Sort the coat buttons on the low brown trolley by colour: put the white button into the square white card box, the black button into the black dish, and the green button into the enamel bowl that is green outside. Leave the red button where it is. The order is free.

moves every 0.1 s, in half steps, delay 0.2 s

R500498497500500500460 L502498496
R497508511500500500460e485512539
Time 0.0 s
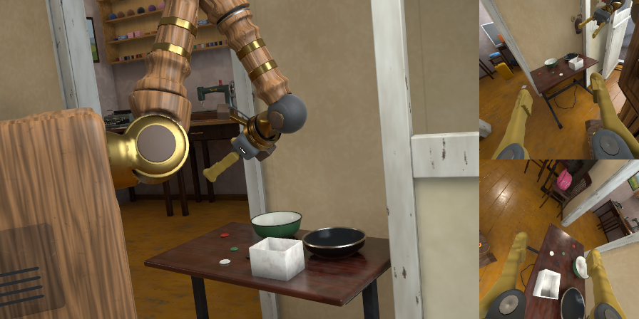C509 R485542521439542567553459574100e485453486 L369538514588522542544497410100e277489439

R489524532500500500460e477528577
R480544557500500500460e471548612
R474558577500500500460e476556611
R471568588500500500479e488556594
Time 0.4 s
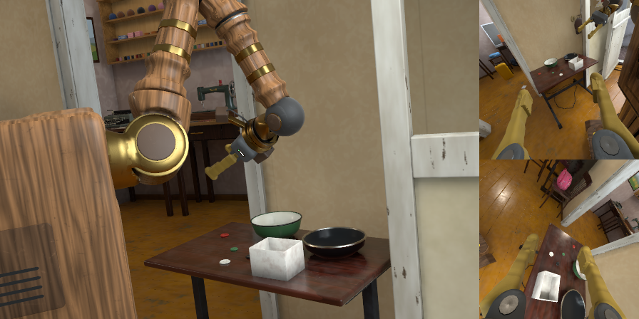C509 R483546526439543566553460575049e483456495 L369538514588522542544497410100e277489438

R469574593500502500500e495556576
R472570587496512501500e491548563
R478560573489524503500e476536550
R483548558483534505500
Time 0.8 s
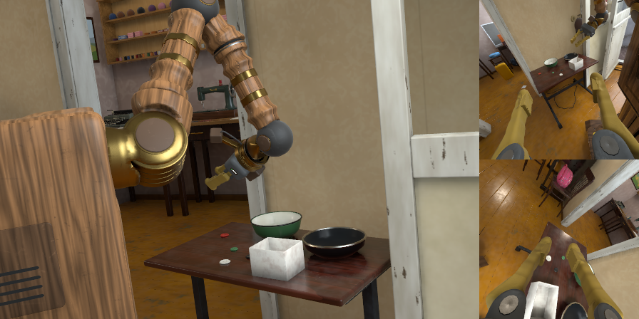C509 R477559544440543567555461574028e484465508 L369538514588522542544497410100e277489438

R489540546480538505500
R492536538479540506500
R493534534477540505500
R495532530476540506500
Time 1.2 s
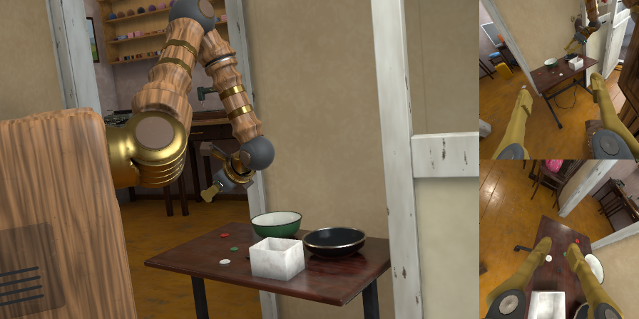C509 R475566552452549573569470566028e480467512 L369538514588522542544497410100e277489438

R495530530477540505500
R495530527479540506500
R495530527479540506500e437510518
R495530524479540506500
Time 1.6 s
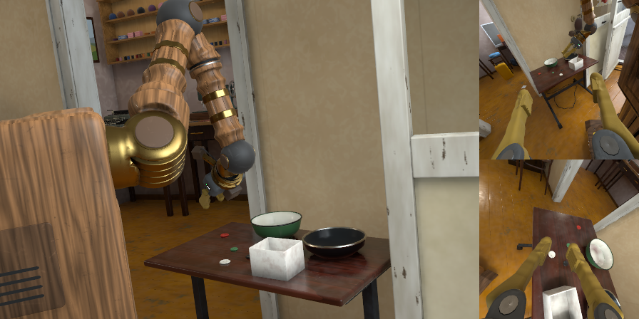C509 R474572558468558575584481550028e472467514 L369538514588522542544497410100e277489439

R495530524479538506500
R495532524479538506500
R495534524479538506500
R495536524479538506500
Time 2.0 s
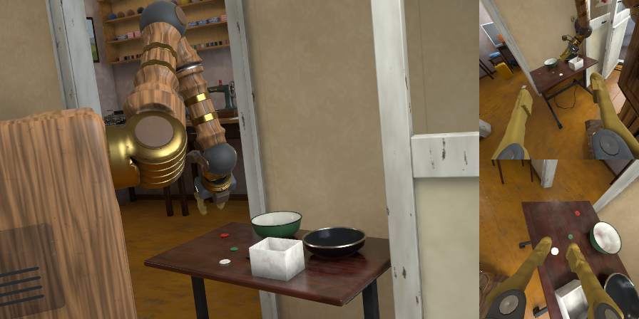C509 R472579563485567572596492528028e464468515 L369538514588522542544497410100e277489438

R495536521479538506500e441524520
R495536521480534505500e436530522
R495536518482530504500e431536524
R497534514484526504500e440540524
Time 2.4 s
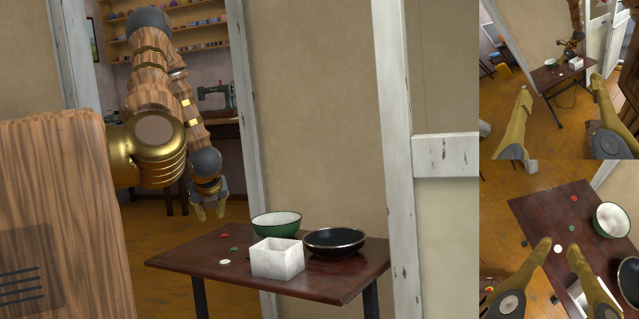C509 R471584567496575566600497509028e455470517 L369538514588522542544497410100e277489438

R498534510487524504500e453540523
R498530507490518504500e464538523
R498528504493514501500e471536522
R500520500496508501500e478530518
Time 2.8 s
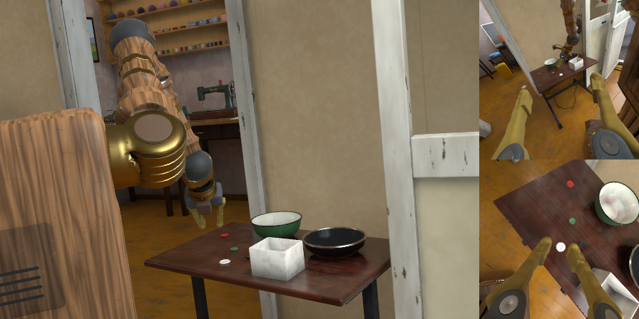C509 R471591569503580559600500495028e447475520 L369538514588522542544497410100e277489438

hold
hold
R503498497500500500500
hold
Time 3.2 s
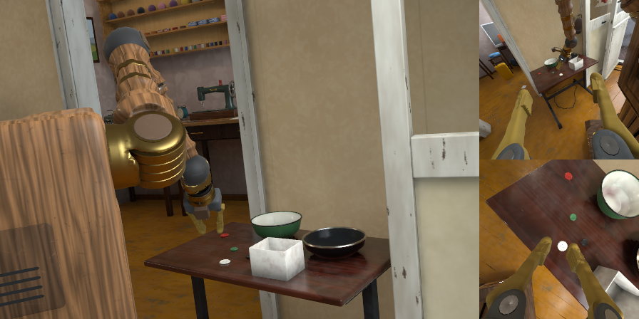C509 R471593570505582558600500491028e444477521 L369538514588522542544497410100e277489438

hold
R506504503
R511514512499502499500e490532521
R516534517496502498500e477554530
R518552519494504497500e469574537
R514562515493502498500e479578539
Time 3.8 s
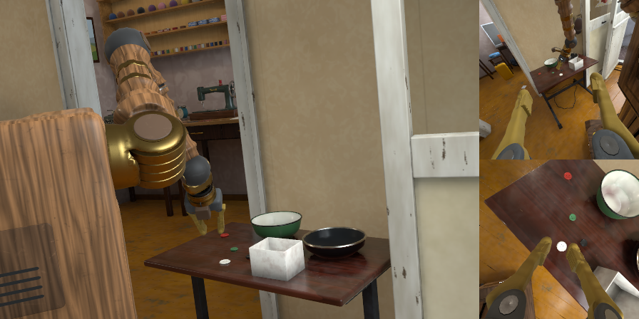C509 R472595571506582557600500490028e443480523 L369538514588522542544497410100e277489439

R511560509494502497500e483574535
R507552504496502498500e482566528
R503540500e478558521
R501526499
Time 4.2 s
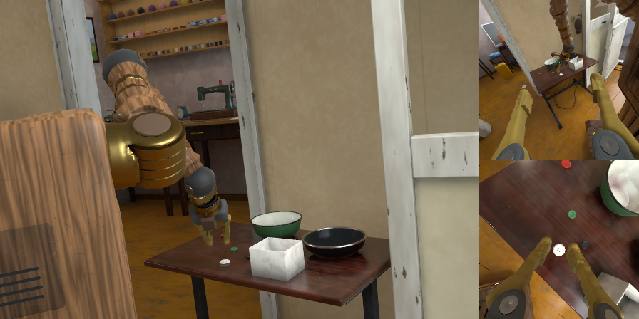C509 R474606574508584553599498489028e439492528 L369538514588522542544497410100e277489438

R500512497
hold
hold
hold
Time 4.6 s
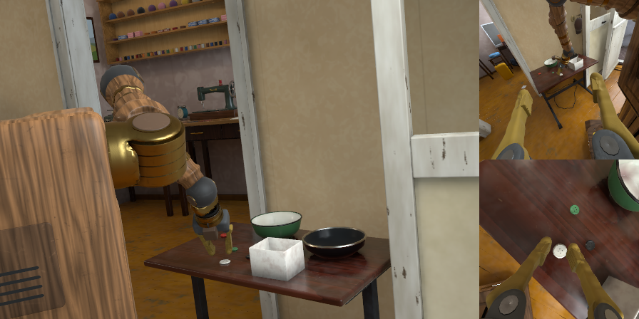C509 R474610574508584553599498488028e437496529 L369538514588522542544497410100e277489439

hold
hold
R502498496
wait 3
R500510497
R500520497
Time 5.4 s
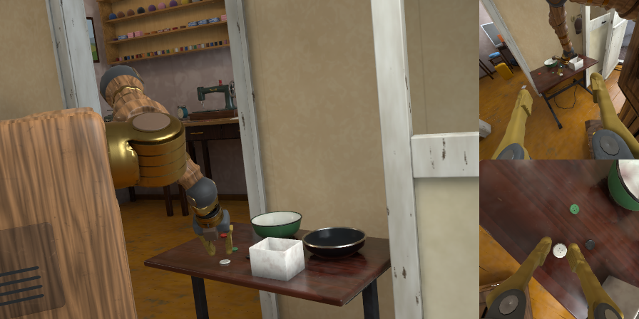C509 R474610574508584553599498488028e437496529 L369538514588522542544497410100e277489439

R500526497
R501520499500500500500
R500514497
R500510497
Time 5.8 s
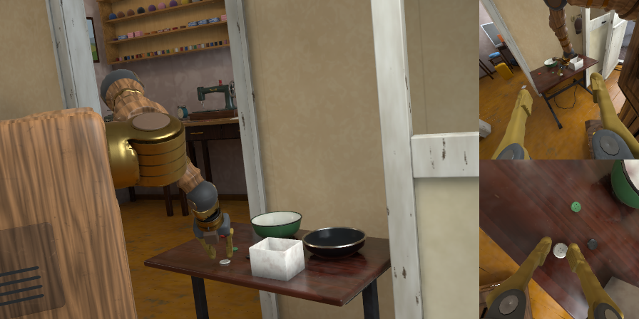C509 R474613574508584553599498488028e437499531 L369538514588522542544497410100e277489439

R500508497
hold
hold
L501500499
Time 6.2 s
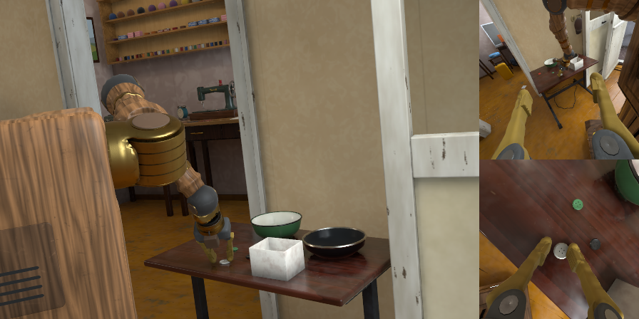C509 R474614574508584553599498488028e436501531 L369538514588522542544497410100e277489439

hold
R503504497
R504504496
R507506496
hold
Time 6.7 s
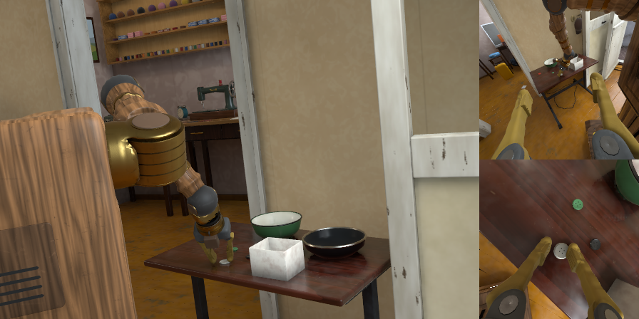C509 R475614574509584553599497488028e436501531 L369538514588522542544497410100e277489439

R506506497
R506506497499500501497
R507504496
R507504496500500500493
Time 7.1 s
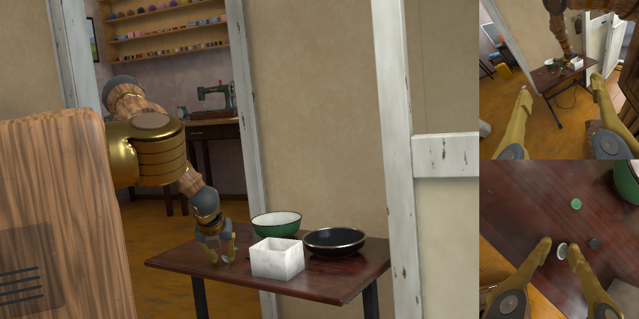C509 R476615574509584553599497488028e437501531 L369538514588522542544497410100e277489439

R507504496
R507504496500500500497
R506506497
R504508496499500501496
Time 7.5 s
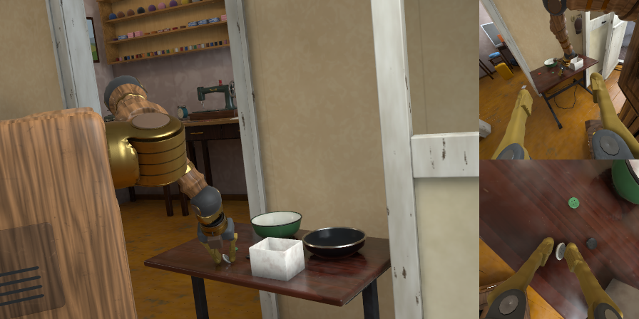C509 R477615574509584553599497488018e438502532 L369538514588522542544497410100e277489439

R507506496
R511506495500500500496
R514506495
R513506496500500500490
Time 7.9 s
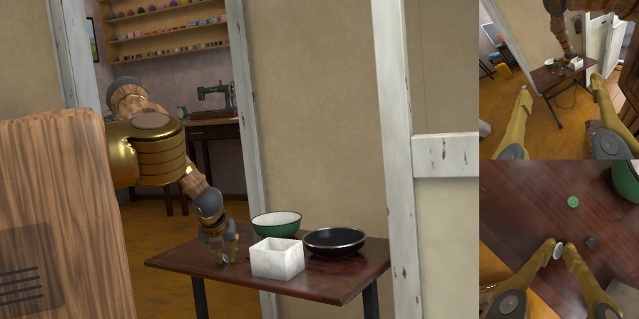C509 R478616574508584553599498488010e439502532 L369538514588522542544497410100e277489439

R513504496
R510502496
R510494496
R507484496
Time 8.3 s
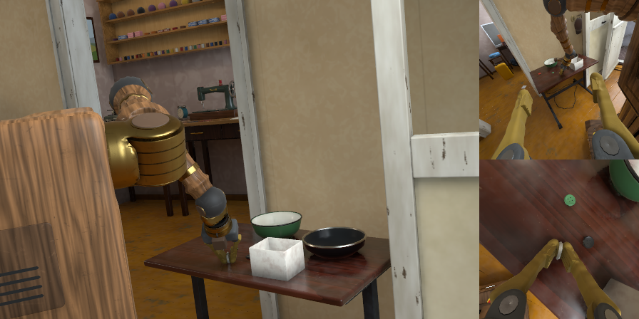C509 R479616574508584553599498488003e441502533 L369538514588522542544497410100e277489439

R506466497
R503454497
R502464496
R500480497
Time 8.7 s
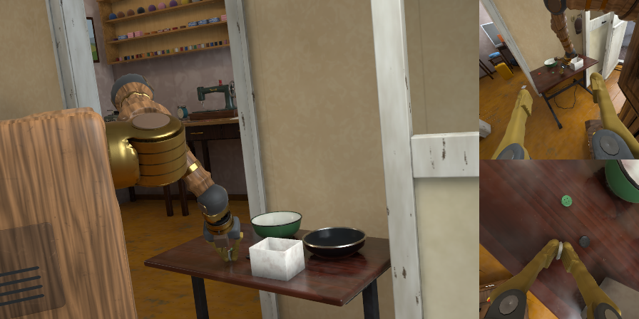C509 R480613573508584553599498488003e442498532 L369538514588522542544497410100e277489439

hold
hold
hold
R506480492499504501500
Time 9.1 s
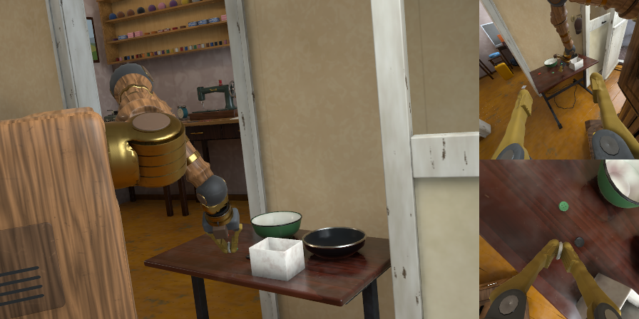C509 R480609573508584553599498488003e442495531 L369538514588522542544497410100e277489439

R517462484496510501500
R536442468493518504500
R554438452489526505500
R568444438487532507500
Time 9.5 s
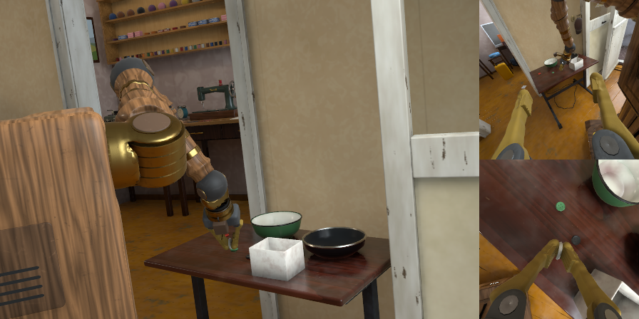C509 R483604571510585551599498483003e445489529 L369538514588522542544497410100e277489439

R575452431486536508500
R578466429486538508500
R580476430486538508500
R574492433487534507500
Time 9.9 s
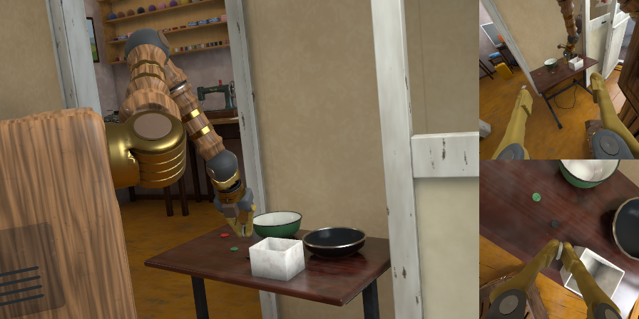C509 R497594559516590540592501461003e458476523 L369538514588522542543497410100e277489439

R568508438487530507500
R555528448490524504500
R541544462491518503500
R525562477494512500500
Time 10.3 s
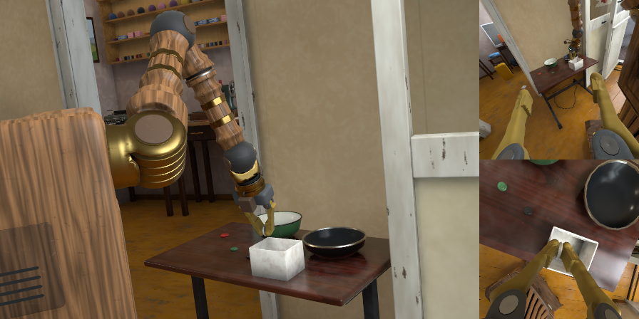C509 R508596549519593531584501445003e472473519 L369538514588522542544497410100e277489439

R512572489
R503572494
R500564497
R500550497501500501500
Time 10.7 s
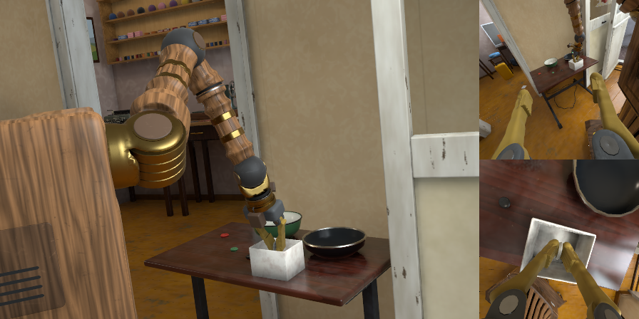C509 R510607548520594528581499442003e472484527 L369538514588522542544497410100e277489439

R500538497
R500524497
R500510497500500500514
R500502497500500500508
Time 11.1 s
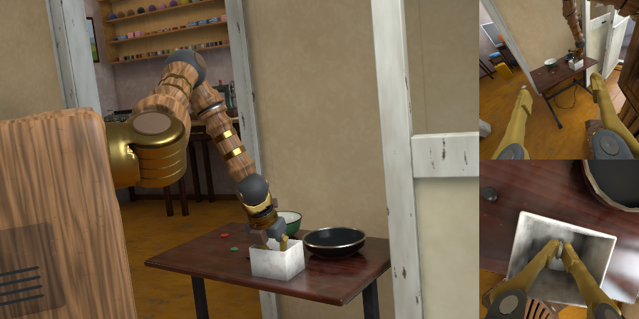C509 R510615547520594528581500442003e472492532 L369538514588522542544497410100e277489439

hold
hold
hold
hold
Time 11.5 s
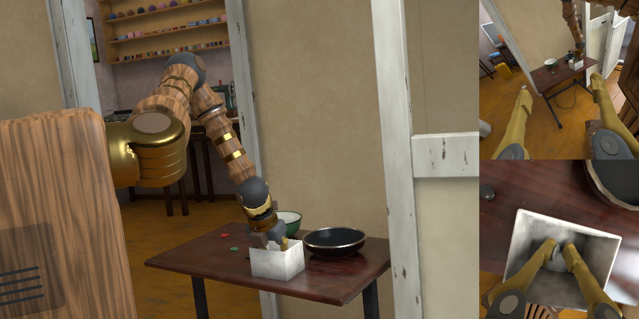C509 R510615547520594528581500442014e472493532 L369538514588522542544497410100e277489439

hold
R501476499
R501452499
R501428499
R499420499500500500507
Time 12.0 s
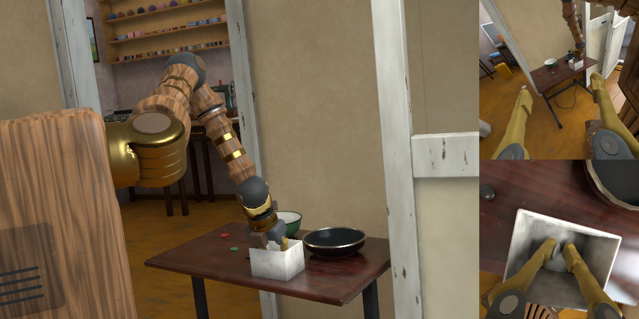C509 R510613548520594528581500442014e472489530 L369538514588522542544497410100e277489439

R496422507501498499500
R488432517503494497500
R475448540506488497500
R460462565507484496500
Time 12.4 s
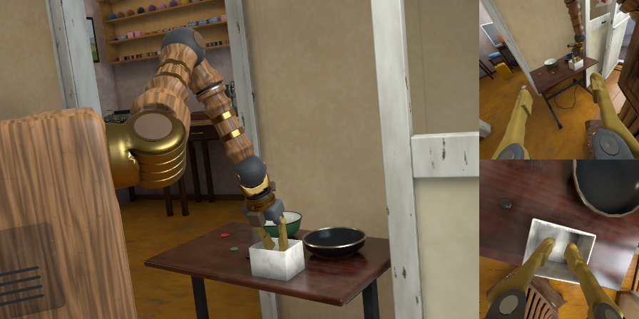C509 R509599549520594529582500443021e473476522 L369538514588522542544497410100e277489439

R445480590511478495500
R436494604513472493500
R430512610516468493500
R432522611517466492500
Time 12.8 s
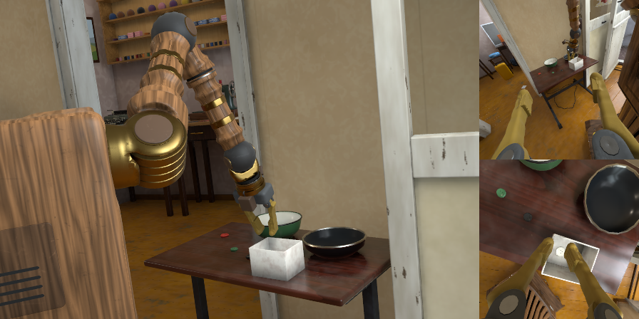C509 R503594560519592535587500451021e466474521 L369538514588522542544497410100e277489439

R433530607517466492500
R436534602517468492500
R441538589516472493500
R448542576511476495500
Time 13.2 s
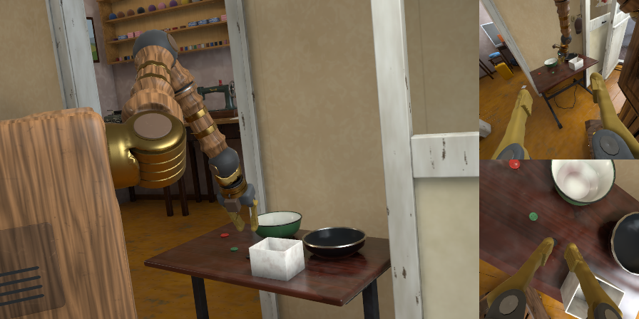C509 R491598580516587547595499469021e454484528 L369538514588522542544497410100e277489439

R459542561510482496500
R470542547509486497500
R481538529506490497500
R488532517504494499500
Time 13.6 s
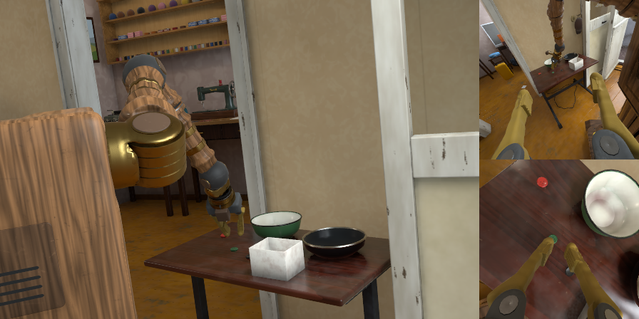C509 R482605594511583554598498482021e448495532 L369538514588522542544497410100e277489439

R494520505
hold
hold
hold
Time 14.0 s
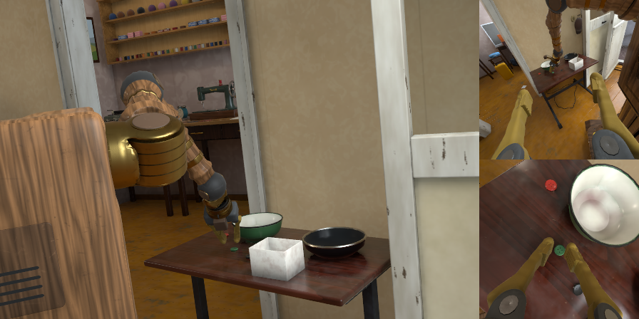C509 R480610597510582556599497486021e446501534 L369538514588522542544497410100e277489439

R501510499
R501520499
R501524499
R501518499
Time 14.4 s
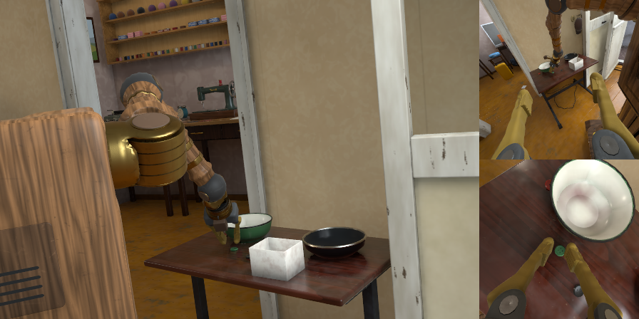C509 R480612598510582557599497486021e446502534 L369538514588522542544497410100e277489439

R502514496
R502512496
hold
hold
